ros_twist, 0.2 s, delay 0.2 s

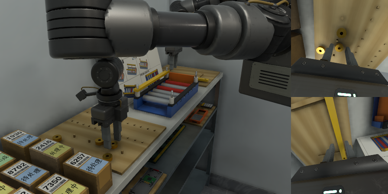R 660 -175 889, 2 1 -100, -29 96 0, 32. L 354 459 853, -1 0 -100, 29 -96 0, 38. Camera -162 825 1247, 66 -64 -38, -70 -72 0

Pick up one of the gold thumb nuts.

right_twist: {linear: {x: 0.007, y: 0.000, z: 0.001}, angular: {x: 0.00, y: 0.00, z: 0.00}}
right_gripper: {position: 0.032}
left_twist: {linear: {x: 0.000, y: 0.000, z: 0.000}, angular: {x: 0.00, y: 0.00, z: 0.00}}
left_gripper: {position: 0.013}
